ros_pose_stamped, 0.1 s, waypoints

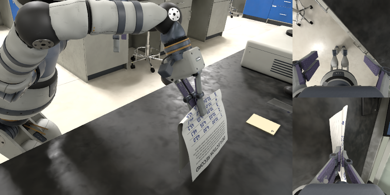R 574 -333 145, 42 -34 -85, 66 -53 53, 2. L 343 -24 186, 0 0 -100, 0 -100 0, 120. Camera 424 -810 471, 3 85 -53, 100 0 6
right_pose: {position: {x: 0.5741, y: -0.3331, z: 0.1451}, orientation: {x: 0.867, y: 0.415, z: 0.120, w: 0.251}}
right_gripper: {position: 0.0016}
left_pose: {position: {x: 0.3428, y: -0.0240, z: 0.1855}, orientation: {x: 1.000, y: 0.000, z: 0.000, w: 0.000}}
left_gripper: {position: 0.1200}

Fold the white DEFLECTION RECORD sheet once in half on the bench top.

right_pose: {position: {x: 0.5661, y: -0.3271, z: 0.1206}, orientation: {x: 0.852, y: 0.407, z: 0.142, w: 0.297}}
right_gripper: {position: 0.0052}
left_pose: {position: {x: 0.3429, y: -0.0239, z: 0.1855}, orientation: {x: 1.000, y: 0.000, z: 0.000, w: 0.000}}
